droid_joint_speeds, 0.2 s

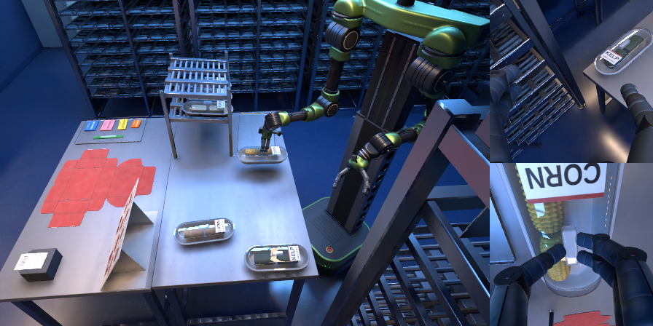R joints 6 -6 104 -36 -101 -71, 429 -317 159, 19 0 -98, 46 88 9, 10, tips 0 -14 144, 12 13 146, -12 13 146. L joints -6 -43 140 11 -45 81, 381 247 324, 73 46 -51, 32 -88 -34, 116, tips 0 68 146, 12 -66 147, -12 -66 147. Torso joints 833. Base. Camera 1218 717 1289, -39 -61 -69, -84 54 0

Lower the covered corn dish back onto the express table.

[0.00, 0.01, -0.02, 0.00, 0.01, 0.01, 1.00, 0.000, 0.000, 0.000, 0.000, 0.000, 0.000, 0.000, 0.000, 0.000, 0.00, 0.00, 0.00, 0.00, 0.00, 0.00, 0.08, 0.000, 0.000, 0.000, 0.000, 0.000, 0.000, 0.000, 0.000, 0.000, 0.000, 0.000, 0.000, 0.00]
